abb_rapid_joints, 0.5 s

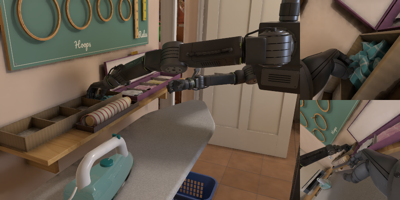R joints 29 42 -47 92 143 -31 -7, 515 -65 1037, -21 98 -3, 98 21 0, 25, tips 12 21 104, 17 58 105, 3 58 105, -11 59 102, -23 61 92. L joints 85 13 -121 34 60 -23 50, 792 203 1000, 33 19 -92, -94 14 -31, 0, tips 14 -38 101, 18 -50 104, 3 -48 104, -10 -46 102, -25 -56 93. Torso joints 813. Base. Camera -1 1079 1366, 47 -83 -30, -87 -50 0
T_ROB_R: MoveAbsJ [28.9,42.1,-46.6,91.8,143.4,-30.8,-7.3], vmax, fine, tool0;
T_ROB_R: g_MoveTo 25.1;
T_ROB_R: Set_thumb [12.2,20.5,104.3];
T_ROB_R: Set_index [17.3,58.2,105.1];
T_ROB_R: Set_middle [3.5,58.3,105.4];
T_ROB_R: Set_ring [-10.6,58.7,101.9];
T_ROB_R: Set_little [-22.9,60.8,92.1];
T_ROB_L: MoveAbsJ [84.9,13.0,-121.0,34.1,60.3,-22.8,49.7], vmax, fine, tool0;
T_ROB_L: g_MoveTo 0.0;
T_ROB_L: Set_thumb [13.7,-38.4,101.2];
T_ROB_L: Set_index [17.8,-49.6,104.2];
T_ROB_L: Set_middle [3.5,-47.7,103.8];
T_ROB_L: Set_ring [-10.4,-46.0,102.2];
T_ROB_L: Set_little [-24.7,-56.5,93.1];
Set_torso [813.5];
Set_base [0.0,0.0,0.0];

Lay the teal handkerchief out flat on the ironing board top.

T_ROB_R: MoveAbsJ [28.9,42.2,-46.7,92.0,143.4,-30.7,-7.2], vmax, fine, tool0;
T_ROB_R: g_MoveTo 24.9;
T_ROB_R: Set_thumb [12.4,21.1,104.3];
T_ROB_R: Set_index [17.3,57.8,105.1];
T_ROB_R: Set_middle [3.5,58.0,105.3];
T_ROB_R: Set_ring [-10.6,57.9,101.9];
T_ROB_R: Set_little [-22.8,61.0,92.1];
T_ROB_L: MoveAbsJ [86.7,15.2,-120.6,38.7,58.4,-24.0,52.6], vmax, fine, tool0;
T_ROB_L: Set_thumb [14.6,-48.2,97.1];
T_ROB_L: Set_index [17.5,-41.5,101.2];
T_ROB_L: Set_middle [3.5,-44.6,102.8];
T_ROB_L: Set_ring [-10.4,-45.0,102.2];
T_ROB_L: Set_little [-22.7,-48.0,91.7];
Set_base [-0.2,0.1,0.0];
